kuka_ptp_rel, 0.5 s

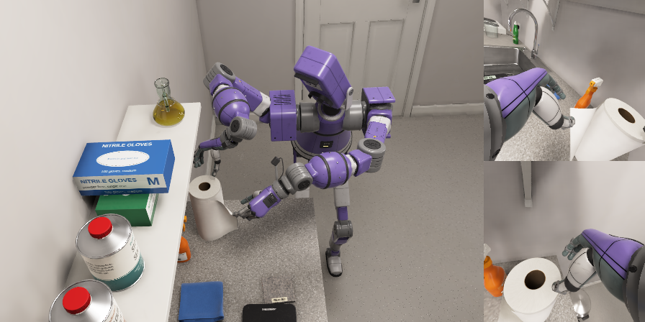R joints 30 133 11 111 95 -108 151, 384 -466 262, 27 -26 -93, -57 -82 6, 60, tips 15 10 124, 21 85 126, 4 84 125, -12 85 122. L joints 130 -12 -83 53 100 -38 57, 540 -344 228, -31 -72 -62, -91 42 -4, 27, tips 15 -18 124, 15 -76 125, 6 -43 74, -10 -40 66. Torso joints 377. Camera 1507 -228 1342, -73 -7 -68, -3 100 -7

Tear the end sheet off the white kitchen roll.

R: PTP_REL {A1 -7.64, A2 0.59, A3 -0.66, A4 -9.76, A5 -1.20, A6 1.52, A7 0.21}
L: PTP_REL {A1 -0.96, A2 -2.45, A3 -1.02, A4 -1.19, A5 -1.65, A6 1.53, A7 1.49}
L: GRIP(20.4)
L: SET_thumb({thumb_x 0.1, thumb_y -0.7, thumb_z 0.6})
L: SET_index({index_x 0.1, index_y 2.1, index_z 0.5})
L: SET_middle({middle_x 0.1, middle_y 0.2, middle_z 0.5})
L: SET_ring({ring_x -0.8, ring_y 0.0, ring_z -0.1})
